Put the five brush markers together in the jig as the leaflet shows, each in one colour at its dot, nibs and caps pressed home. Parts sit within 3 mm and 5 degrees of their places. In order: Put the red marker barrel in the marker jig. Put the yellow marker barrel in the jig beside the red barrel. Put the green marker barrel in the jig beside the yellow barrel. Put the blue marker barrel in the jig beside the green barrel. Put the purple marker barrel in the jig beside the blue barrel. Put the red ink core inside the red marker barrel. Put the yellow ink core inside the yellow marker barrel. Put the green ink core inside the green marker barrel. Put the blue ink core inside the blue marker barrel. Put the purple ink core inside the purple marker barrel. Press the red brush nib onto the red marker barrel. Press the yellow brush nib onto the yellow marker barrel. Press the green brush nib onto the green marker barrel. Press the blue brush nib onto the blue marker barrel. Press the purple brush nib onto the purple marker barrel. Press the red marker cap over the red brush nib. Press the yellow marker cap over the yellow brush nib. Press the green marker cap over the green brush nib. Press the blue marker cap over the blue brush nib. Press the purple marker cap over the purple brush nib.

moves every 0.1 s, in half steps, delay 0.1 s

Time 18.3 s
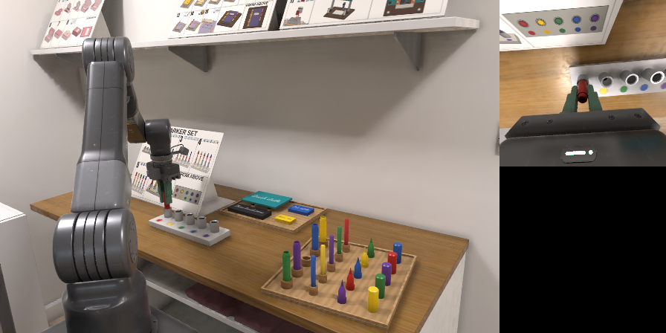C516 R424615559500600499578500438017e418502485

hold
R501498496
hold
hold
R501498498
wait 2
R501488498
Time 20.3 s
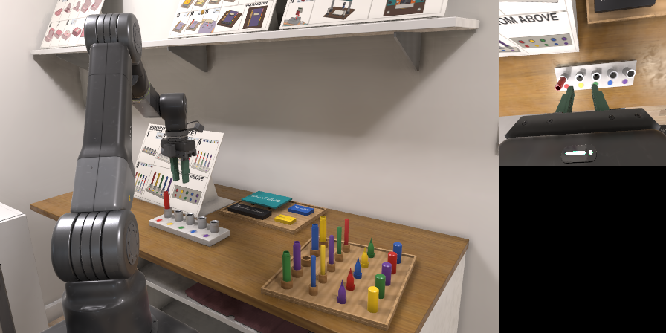C516 R441595551499600499578500438033e426491473

R597492450
R599498450
R601500449
R601500449
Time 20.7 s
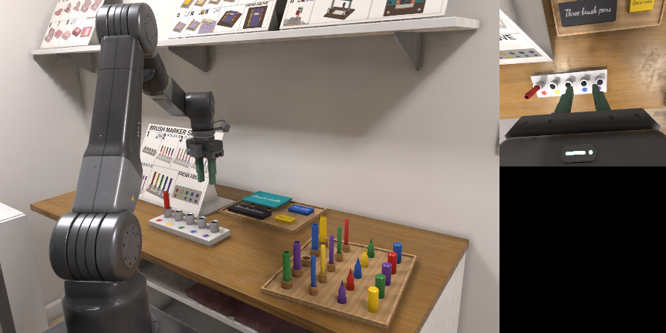C516 R463594541500600500578500438036e435488467

R599500450
R597500450
R596500451
R598498452
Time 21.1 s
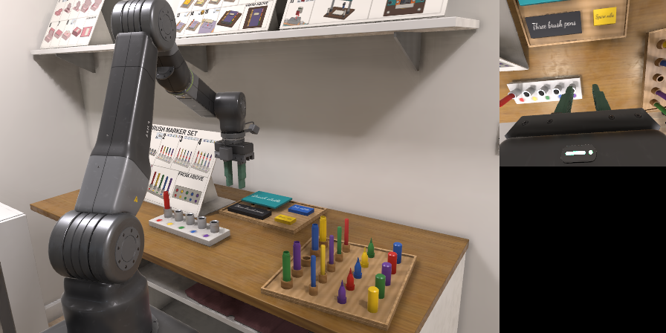C516 R485595530500600500578500438036e444486463

R598498452
R596496451
R594496451
R596500451
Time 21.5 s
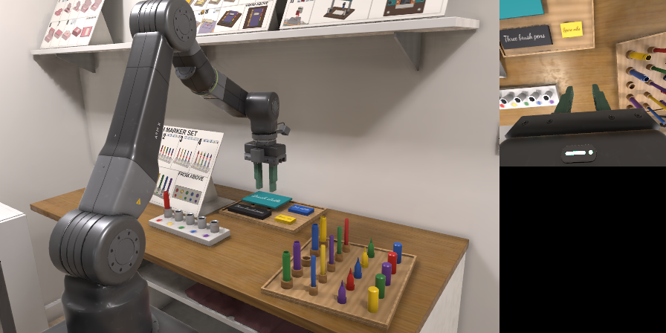C516 R507594520500600500578500438036e454487460

R597504454
R593512457
R585518461
R574522464
